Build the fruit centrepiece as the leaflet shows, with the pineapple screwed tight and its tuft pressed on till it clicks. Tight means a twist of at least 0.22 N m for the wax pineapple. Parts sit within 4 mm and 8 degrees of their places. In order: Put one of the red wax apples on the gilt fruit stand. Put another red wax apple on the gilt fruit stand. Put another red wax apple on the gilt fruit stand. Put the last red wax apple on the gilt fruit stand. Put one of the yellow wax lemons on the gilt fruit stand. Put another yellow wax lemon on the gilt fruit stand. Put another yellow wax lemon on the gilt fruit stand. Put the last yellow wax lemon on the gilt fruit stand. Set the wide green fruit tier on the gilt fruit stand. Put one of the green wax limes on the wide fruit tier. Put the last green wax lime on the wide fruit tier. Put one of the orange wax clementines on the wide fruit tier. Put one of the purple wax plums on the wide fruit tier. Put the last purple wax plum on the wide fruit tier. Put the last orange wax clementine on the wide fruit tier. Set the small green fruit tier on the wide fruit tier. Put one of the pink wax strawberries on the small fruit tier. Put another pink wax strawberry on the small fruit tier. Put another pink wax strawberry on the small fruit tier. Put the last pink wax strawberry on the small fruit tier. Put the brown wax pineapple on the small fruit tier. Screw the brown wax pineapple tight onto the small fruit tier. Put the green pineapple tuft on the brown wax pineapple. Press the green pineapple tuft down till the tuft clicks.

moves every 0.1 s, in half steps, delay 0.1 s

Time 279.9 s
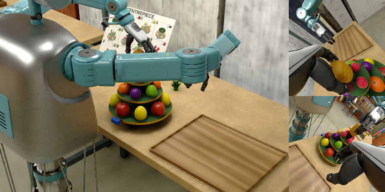C530 R545705612499600500415499552042t515518624i521575626m504575625e532649543 L491691649500600501410499544076t515499624i521408625m504408625e406638691

L500500500498418500500e511474487
L502500500500414500500
L502498500500410500500
L500500500500408500500
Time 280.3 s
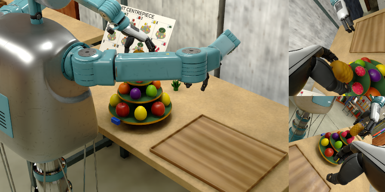C530 R545705612499600500415500552042t515518624i521575626m504575625e532649543 L491691649500600501401500485076t515499624i521408625m504408625e408630688

L502498500500406500500e556480450
L502498500500404500500e561482440
L500500500500404500500
L500500498502406500500e562528446
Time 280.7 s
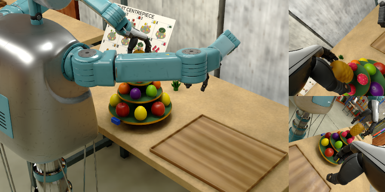C530 R545706612499600500415500552042t515518624i521575626m504575625e532649543 L491691649500600500433500426076t515499624i521408625m504408625e418626678

L500500498502406500500e562552450
L498502498500414502500e552546452
L498502498500428502500
L500502498500452502500
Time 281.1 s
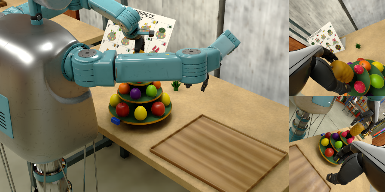C530 R545706612499600500415500552042t515518624i521575626m504575625e532649543 L491691648500600500496500400076t515499624i521408625m504408625e432635666

L500502500500478500500
L498502500
L498500500
hold
